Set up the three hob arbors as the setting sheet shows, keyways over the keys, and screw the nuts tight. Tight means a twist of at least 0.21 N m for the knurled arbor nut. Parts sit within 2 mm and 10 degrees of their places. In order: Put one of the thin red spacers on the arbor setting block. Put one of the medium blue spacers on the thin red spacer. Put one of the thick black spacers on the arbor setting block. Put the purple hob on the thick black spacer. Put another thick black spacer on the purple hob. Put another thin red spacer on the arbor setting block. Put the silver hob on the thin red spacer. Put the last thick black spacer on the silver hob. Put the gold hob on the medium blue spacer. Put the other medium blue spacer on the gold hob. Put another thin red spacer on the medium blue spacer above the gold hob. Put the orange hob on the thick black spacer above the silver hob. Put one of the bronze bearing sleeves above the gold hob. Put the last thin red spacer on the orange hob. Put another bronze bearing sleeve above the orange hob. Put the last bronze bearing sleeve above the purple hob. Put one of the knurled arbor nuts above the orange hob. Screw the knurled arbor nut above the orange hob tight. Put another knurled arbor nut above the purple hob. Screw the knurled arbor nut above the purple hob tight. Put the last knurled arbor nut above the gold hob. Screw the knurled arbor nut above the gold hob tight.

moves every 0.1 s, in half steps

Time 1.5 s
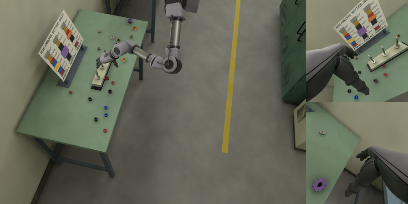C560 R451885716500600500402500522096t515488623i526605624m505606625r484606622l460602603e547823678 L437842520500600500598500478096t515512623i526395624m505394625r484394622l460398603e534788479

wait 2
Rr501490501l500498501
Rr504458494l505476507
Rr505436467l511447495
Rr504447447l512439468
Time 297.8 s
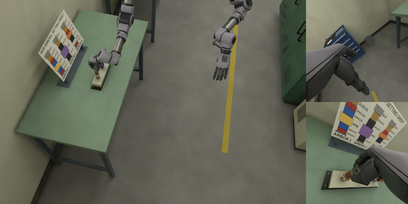C560 R408876537500600499426501567022t513526625i522563625m505563625r488543556l472540550e463812592 L614842510500600500524500597096t515512623i526395624m505394625r484394622l460398603e657788607

R502502501503568499500t503514497i500496499m500492497
R502502501503538499500t501505499i500499500m500497499
Rt500499500i500501500m500501500
hold
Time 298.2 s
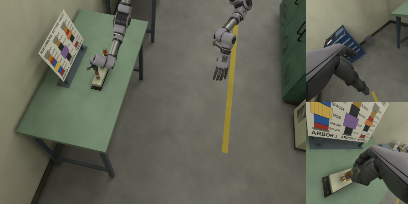C560 R408876537500600500450500587024t513525625i522564625m505564626r488543556l472540550e459805583 L614842510500600500524500597096t515512623i526395624m505394625r484394622l460398603e657788607

Rt501499500i500501500
Rt500499500m500501500
Rt500497500i500503500m500503500
Rt501494500i501508500m500509500r500499503l500499503
R500500500500490500500t501495500i501508500r500499505l500499504
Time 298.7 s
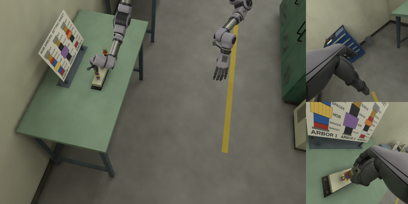C560 R408876537500600500450500587031t514521625i522567625m505568626r488543556l472540551e459804583 L614842510500600500524500597096t515512623i526395624m505394625r484394622l460398603e657788607

R501500498500466500500t501499500r500499505l500499504
R501502498500436500500i500502500m500501500r500499506l500499505
R503502499500406500500r500499505l500499504
R502502501500386500500r500499504l500499504
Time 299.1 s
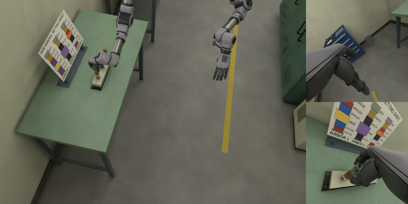C560 R408876536500600500419500558038t515520625i523573625m505573626r489541564l473538557e464814594 L614842510500600500524500597096t515512623i526395624m505394625r484394622l460398603e657788607

R501502503500380500500
R499500502498378499500
R500500500497376501500r500500501
R500500500497376501500
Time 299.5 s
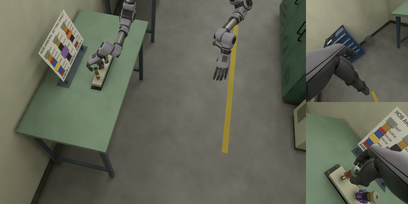C560 R409877537500600501403501475038t515520625i523573625m505573626r489540565l473538559e465823617 L614842510500600500524500597096t515512623i526395624m505394625r484394622l460398603e657788607

R500500500498378499500
R500498500498378499500
R499498502498378499500
R500500500499378497500
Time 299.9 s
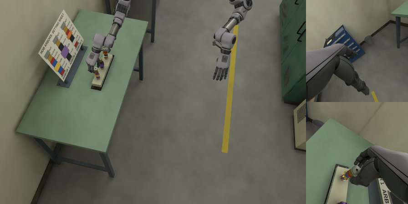C560 R409877537499600501457501410038t515520625i523573625m505573626r489540566l473538559e453823632 L614842510500600500524500597096t515512623i526395624m505394625r484394622l460398603e657788607

R498498499499376497500
R498498499499376497500
R500498500499376496500
R500498500499378496500
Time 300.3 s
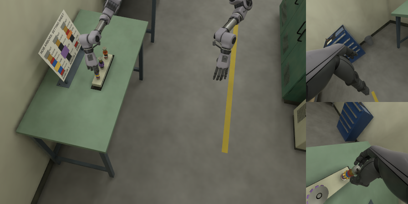C560 R409877537498600501543502410038t515520625i523573625m505573626r489540566l473538559e436815627 L614842510500600500524500597096t515512623i526395624m505394625r484394622l460398603e657788607

R499496497499378496500
R498496499501386496500t500505500i500497500m500497500
R501496498501406496500t500508500i499494500m500493500
R504496499503434497500i499491500m500490500
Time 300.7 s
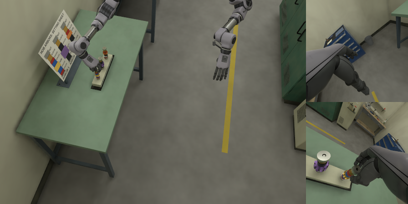C560 R408877537499600499595500467031t515524625i523571625m505570626r489540566l473538559e432804601 L614842510500600500524500597096t515512623i526395624m505394625r484394622l460398603e657788607

R504496501503466499500t500506500i499495500m500494500
R502498501t500501500i500497500m500495500
Rt501508498i500498499m500499499r500500499
R500500500502510501500t501514496i500495498m500496497r500500497l500500498
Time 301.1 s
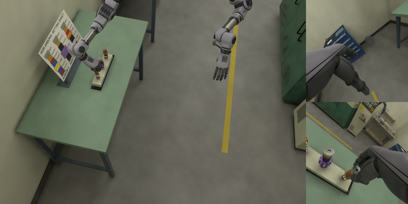C560 R409877537500600500598500482024t515526625i522566626m505565626r489540566l473538559e433800595 L614842510500600500524500597096t515512623i526395624m505394625r484394622l460398603e657788607

R500500500500532500500t502519494i499493497m500494496
R500500500500558500500t502517495i499493498m500493497r500500497l500500497
R500500500500584500500t502517495i499492498m500492497r500500497
R503498499498602499500l500500498
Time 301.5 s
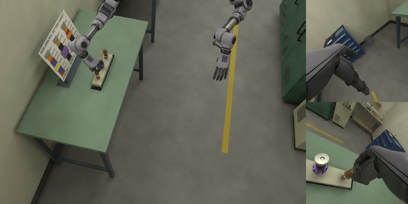C560 R409877537499600501584501446022t515529624i522567625m505565625r489541562l473538556e432808610 L614842510500600500524500597096t515512623i526395624m505394625r484394622l460398603e657788607

R503498499498608499500r500500497l500500498
R503500499498610499500
R501500498498610499500r500501497l500501498
R501498498496610501500
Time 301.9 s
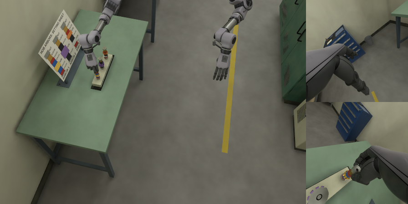C560 R409877537500600502521502402022t514528624i522566625m505565625r488541559l473538554e438817630 L614842510500600500524500597096t515512623i526395624m505394625r484394622l460398603e657788607

R501498498497610501500
R501498498497610501500r500501498l500501498
R499498497499612502500
R499498497501612504500
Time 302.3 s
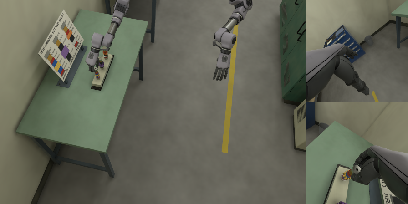C560 R409877537502600500445501416022t514529624i522566625m505565625r488542557l472539552e455824631 L614842510500600500524500597096t515512623i526395624m505394625r484394622l460398603e657788607

R499498497501610504500
R499498497501610503500
R499498497501610503500
R499498497501612503500
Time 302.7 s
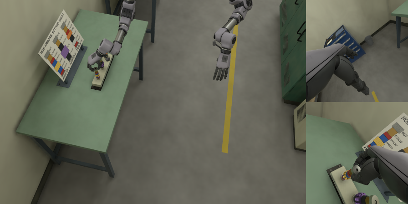C560 R409877537501600500402501480022t514528624i522566625m505565625r488542556l472540552e466823617 L614842510500600500524500597096t515512623i526395624m505394625r484394622l460398603e657788607

R499498497501612503500
R498498499502608501500
R498498499502612501500
R498498499502606501500
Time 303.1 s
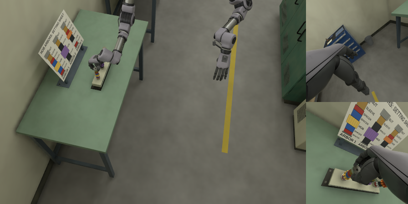C560 R409877537500600499417501556022t514528624i522566625m505565625r488542556l472540552e464815596 L614842510500600500524500597096t515512623i526395624m505394625r484394622l460398603e657788607

R497498501504586501500
R499496502503560499500t502510498i500495499m500495499
R499496502503530499500t501502500i500499500m500499500
Rt500499500i500501500m500501500
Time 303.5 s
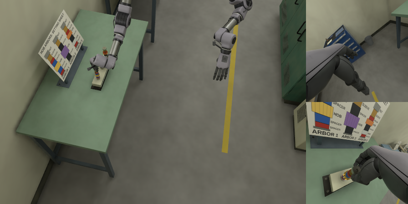C560 R409877537500600500450500587023t514527625i522566625m505565625r488542556l472540552e459804583 L614842510500600500524500597096t515512623i526395624m505394625r484394622l460398603e657788607

hold
Rt500500499i500501500m500501500
R498500499i500501500m500501500
Rt500497500i500504500m500504500
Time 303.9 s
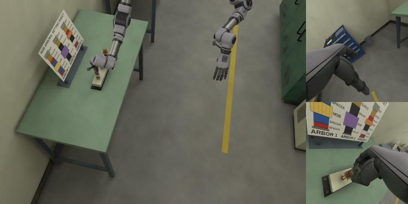C560 R409877537500600500450500587027t514525624i522568625m505567625r488542556l472540552e459804582 L614842510500600500524500597096t515512623i526395624m505394625r484394622l460398603e657788607

Rt501494500i501506500m500506500r500499504l500499503
R500500500500498500500i500504500r500499505l500498505
R502500501500480500500t501497500i500502500r500499505l501498506
R502500501500454500500r500499505l500499505
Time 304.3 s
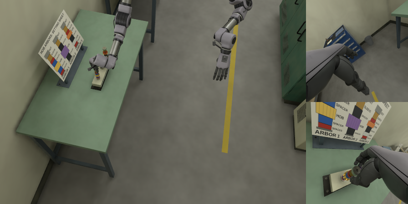C560 R408877537500600500442500582037t515520624i523572625m505572625r489541561l473537557e460805584 L614842510500600500524500597096t515512623i526395624m505394625r484394622l460398603e657788607

R502502501500424500500m500501500r500499505
R500502500500396500500t500501500
R502502501500380500500l500500501
R502502501500376500500
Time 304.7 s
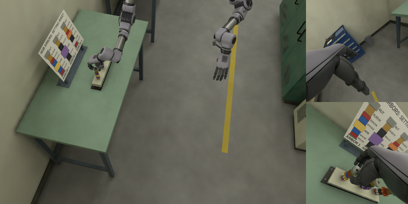C560 R409877537501600501402500520037t515521624i523572625m505573625r489540566l473538559e466818603 L614842510500600500524500597096t515512623i526395624m505394625r484394622l460398603e657788607

R500500500497378501500
R500498500497378501500
R499500502498378499500
R500500500498376499500
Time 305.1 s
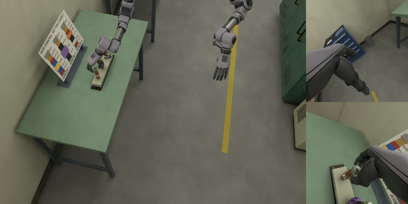C560 R409877537500600501422501438037t515521624i523572625m505573625r489540566l473537559e463824624 L614842510500600500524500597096t515512623i526395624m505394625r484394622l460398603e657788607

R500498500498378499500
R500498500499376497500
R500500500499378497500
R499498497499378497500
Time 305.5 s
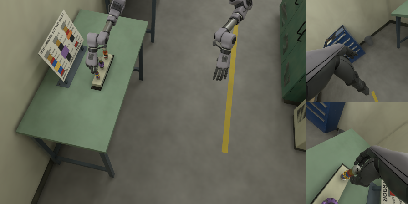C560 R409877537498600501498501400037t515521624i523572625m505573625r489540566l473537559e446821633 L614842510500600500524500597096t515512623i526395624m505394625r484394622l460398603e657788607

R499498497499376496500
R499496497499378496500
R498496499499378496500
R498498499501378496500t500501500m500499500
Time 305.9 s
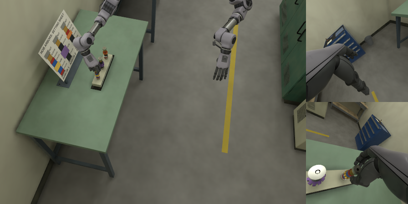C560 R409878537498600500576501435037t515521624i523572625m505573625r489540566l473537559e433812619 L614842510500600500524500597096t515512623i526395624m505394625r484394622l460398603e657788607

R499496497501394496500t500504500i500496500m500496500
R503494497501416496500t500508500i499493500m500492500
R504496501503448497500t500510500i499490500m500490500
R504496501503476499500t501503499i500499499m500498499
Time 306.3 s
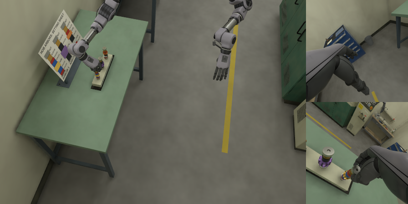C560 R409877537500600499598500482025t515526625i522566626m505566626r489540566l473537559e433801596 L614842510500600500524500597096t515512623i526395624m505394625r484394622l460398603e657788607

R502498501t501508498i500497499m500497498r500500498l500500498
Rt501514496i500495498m500495497r500500497
R501498498501520498500t501516496i500494499l500500497
R501500498501544498500t501514496i500494499m500494498r500500497
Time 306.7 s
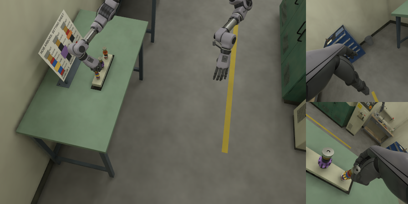C560 R409877537500600500596500473023t515528624i522566625m505566625r489540563l473538557e433801596 L614842510500600500524500597096t515512623i526395624m505394625r484394622l460398603e657788607

R500500500500572500500r500500497l500500498
R501500498500592500500m500494498l500500498
R503500499498606499500t502514496i499493498r500500497l500500498
R503500499498612499500l500500498
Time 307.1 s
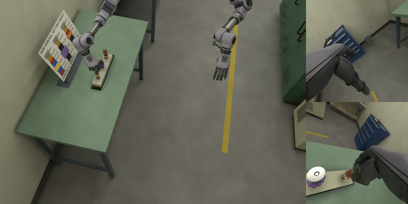C560 R409877537500600501559501419022t514528624i522566625m505566625r489540559l473537555e433812619 L614842510500600500524500597096t515512623i526395624m505394625r484394622l460398603e657788607

R501500498497610501500m500494498r500501497l500501498
R501500498497610501500l500501498
R501500498497612501500
R499500497499610502500r500501499l500501498
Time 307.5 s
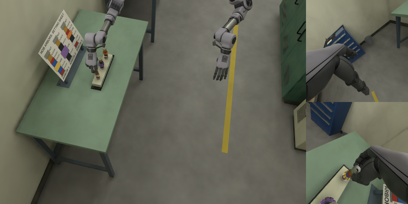C560 R409877537501600500485501401022t514528624i522566625m505566625r488541557l473538552e444820633 L614842510500600500524500597096t515512623i526395624m505394625r484394622l460398603e657788607

R499500497499612502500
R499500497499612504500
R499500497501610504500
R499500497501612503500
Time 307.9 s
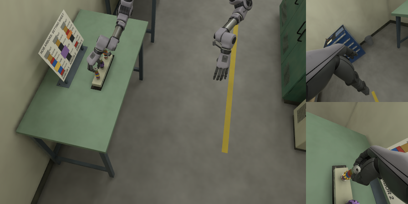C560 R409877537501600499418500442022t514528624i522566625m505566625r488542556l472539551e460824628 L614842510500600500524500597096t515512623i526395624m505394625r484394622l460398603e657788607

R499500497501610503500
R498500499504612501500
R498498499504612501500
R498498499504608501500
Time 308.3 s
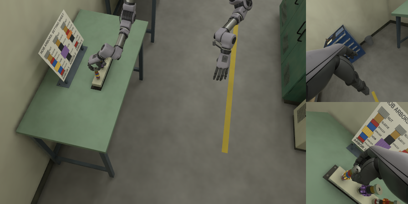C560 R409877537501600498402501518022t514528624i522566625m505566625r488542556l472539551e466821610 L614842510500600500524500597096t515512623i526395624m505394625r484394622l460398603e657788607

R498500499504610501500
R498498499504608501500
R499498502504594499500
R499498502503578499500t503513497i500494499m500495499r500501499l500501500
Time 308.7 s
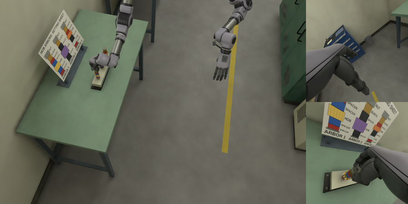C560 R409877537500600499438501579022t514528624i522565625m505566625r488542556l472539551e462810589 L614842510500600500524500597096t515512623i526395624m505394625r484394622l460398603e657788607

R499498502503548499500t501506499i500497500m500498500
Rt500499500i500500499m500500499r500499500l500499500
Ri500501500m500500499r500499501l500499500
Rm500501500
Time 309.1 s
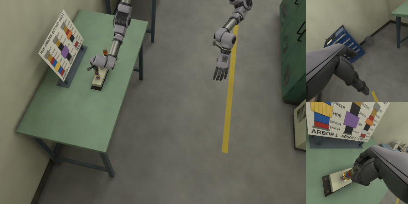C560 R409877537500600500450500587026t514526624i522567625m505567625r488542557l473539551e459804583 L614842510500600500524500597096t515512623i526395624m505394625r484394622l460398603e657788607

Rt500500499i500501500
Rt500499500i500502500m500503500
Rt500495500i500505500m500505500r500500501l500500501
R500500500500496500500t501495500r500499505l500499504
R500500500500474500500t501496500i500504500r500499505l500499506
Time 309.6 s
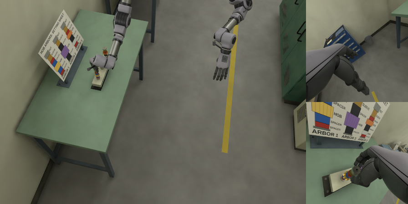C560 R408877537500600500447500585035t514521624i523571625m505572625r488541559l473538553e459804583 L614842510500600500524500597096t515512623i526395624m505394625r484394622l460398603e657788607

R500500500500444500500m500502500r500499506
R502502501500414500500r500499505l500500504
R502502501500392500500l500500503
R502502501500380500500
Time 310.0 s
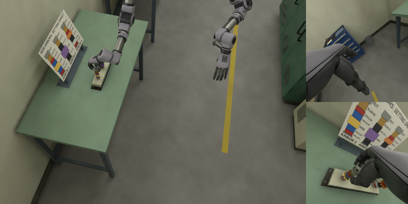C560 R409877537501600500407501536037t515520624i523573625m505573625r489540565l473538559e465816598 L614842510500600500524500597096t515512623i526395624m505394625r484394622l460398603e657788607

R502500501499378502500r500500501
R500500500497376501500
R499500502497374501500
R499500502498378499500
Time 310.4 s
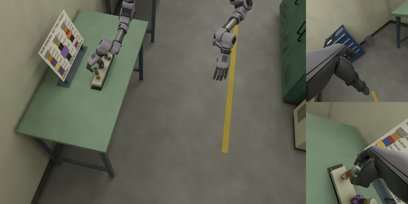C560 R409877537500600501413500451037t515520624i523573625m505573625r489540566l473538559e464824621 L614842510500600500524500597096t515512623i526395624m505394625r484394622l460398603e657788607

R500498500498378499500
R501498498498376499500
R500498500498376499500
R500500500499378497500
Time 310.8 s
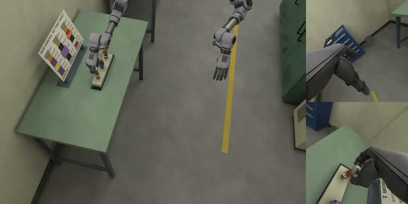C560 R409877537498600501482501402038t515520624i523573625m505573625r489540566l473538559e450822633 L614842510500600500524500597096t515512623i526395624m505394625r484394622l460398603e657788607

R498498499499378496500
R499496497499376496500
R499496497499378496500
R500498500499376496500
